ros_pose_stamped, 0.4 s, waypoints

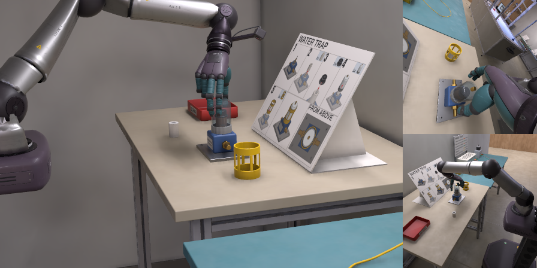R 579 0 122, 0 0 -100, -50 -86 1, 83, tips 15 -2 124, 24 95 126, 6 96 125, -10 40 66, -22 39 59. Base. Camera 137 -1566 494, 23 94 -26, 97 -25 -3
pose: {position: {x: 0.5794, y: -0.0004, z: 0.1217}, orientation: {x: 0.966, y: -0.260, z: -0.001, w: 0.003}}
gripper: {position: 0.0826}
thumb: {thumb_x: 0.0152, thumb_y: -0.0020, thumb_z: 0.1242}
index: {index_x: 0.0243, index_y: 0.0954, index_z: 0.1258}
middle: {middle_x: 0.0061, middle_y: 0.0957, middle_z: 0.1254}
ring: {ring_x: -0.0097, ring_y: 0.0402, ring_z: 0.0662}
little: {little_x: -0.0216, little_y: 0.0392, little_z: 0.0592}
base: {forward: 0.0000, left: 0.0000, turn_left: 0.000}

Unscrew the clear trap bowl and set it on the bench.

pose: {position: {x: 0.5813, y: 0.0007, z: 0.1208}, orientation: {x: 0.966, y: -0.259, z: -0.001, w: 0.002}}
gripper: {position: 0.0726}
thumb: {thumb_x: 0.0152, thumb_y: 0.0040, thumb_z: 0.1243}
index: {index_x: 0.0233, index_y: 0.0924, index_z: 0.1258}
middle: {middle_x: 0.0061, middle_y: 0.0908, middle_z: 0.1254}
ring: {ring_x: -0.0098, ring_y: 0.0402, ring_z: 0.0664}
little: {little_x: -0.0212, little_y: 0.0396, little_z: 0.0590}
